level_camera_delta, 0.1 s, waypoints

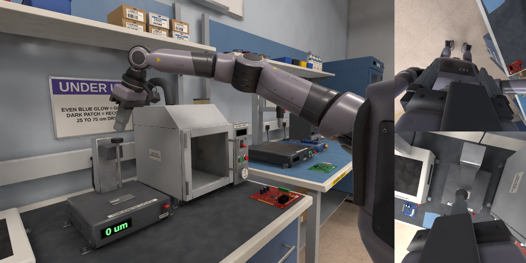R -231 62 661, -41 90 15, 37 1 93, 0. L 92 -140 177, 0 100 0, 2 0 100, 94. Camera 365, 0 12 99, 100 3 0

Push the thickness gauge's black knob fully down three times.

R500500501501500501500 L500500500
